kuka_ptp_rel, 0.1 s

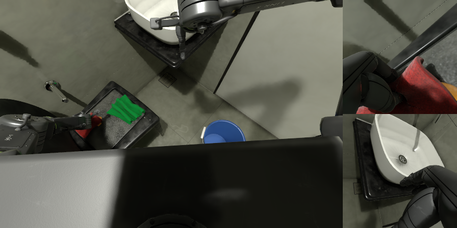R joints 106 33 -102 124 -118 81 -85, 470 -54 944, 0 0 -100, 100 0 0, 81, tips 13 -10 103, 18 89 104, 3 89 105, -11 90 102, -24 88 86. L joints 41 38 -114 45 19 -34 138, 422 455 453, 0 0 -100, -58 -82 0, 0, tips 4 -40 101, 18 -39 104, 3 -53 105, -12 -45 104, -24 -44 92. Torso joints 638. Camera 109 -3 1282, 37 -2 -93, -6 -100 0

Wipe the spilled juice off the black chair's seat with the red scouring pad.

L: PTP_REL {A1 -0.19, A2 -1.12, A3 0.15, A4 -2.50, A5 1.54, A6 1.21, A7 -1.59}
L: SET_ring({ring_x 0.5, ring_y 2.1, ring_z -1.2})
